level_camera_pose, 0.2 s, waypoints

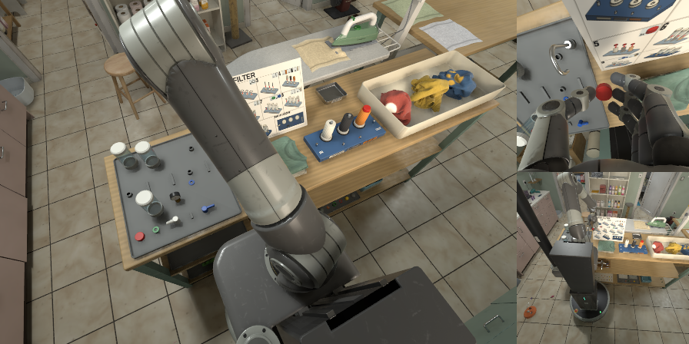R -148 714 617, -1 100 0, 99 1 13, 27, tips 0 -24 175, 30 21 177, 0 26 178, -30 22 177. Base. Head -26 60. Camera 895, 0 87 50, 100 0 0
R463678404499600500599501513027t500500500i500500500m500500500r500500500 B500500500 E500500

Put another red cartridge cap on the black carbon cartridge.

R506679407500600500599500513013t500503498m500495499 E501500
